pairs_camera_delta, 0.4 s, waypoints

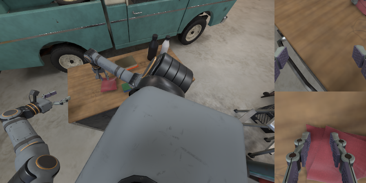R -269 -109 752, 3 46 89, 99 -13 4, 35. L -495 21 610, 29 -44 85, 94 29 -17, 106. Camera 636, 0 -47 -88

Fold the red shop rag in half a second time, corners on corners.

R: position x=-9 y=+2 z=+3 rotation rx=-0.1 ry=-0.3 rz=+0.2 grip=-11 | L: position x=-2 y=+0 z=+1 rotation rx=+0.0 ry=+0.1 rz=+0.0
